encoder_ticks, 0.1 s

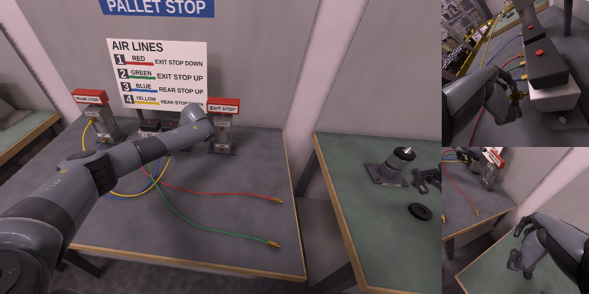R joints 6 39 28 138 66 -109 -1, 432 -346 269, 0 0 -100, 90 44 0, 15, tips 17 24 108, 26 68 109, 6 44 75, -13 40 67. L joints 52 41 -58 67 44 -106 151, 636 349 42, 13 4 -99, 45 -89 3, 3, tips 17 -31 107, 25 -57 108, 6 -45 63, -14 -43 56. Torso joints 708. Base. Head 14 44. Camera 130 20 617, 70 17 -69, 24 -97 0
2112,2488,2366,3619,2794,812,2042,15,17,24,108,26,68,109,6,44,75,-13,40,67,2643,2511,1382,2815,2549,838,3771,3,17,-31,107,25,-57,108,6,-45,63,-14,-43,56,708,0,0,2048,2206,2548

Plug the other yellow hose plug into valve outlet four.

2112,2488,2366,3619,2794,812,2041,15,17,24,108,26,68,109,6,44,75,-13,40,67,2648,2505,1380,2800,2552,840,3763,0,19,-37,104,25,-52,106,6,-45,63,-13,-42,56,708,0,0,2048,2205,2548
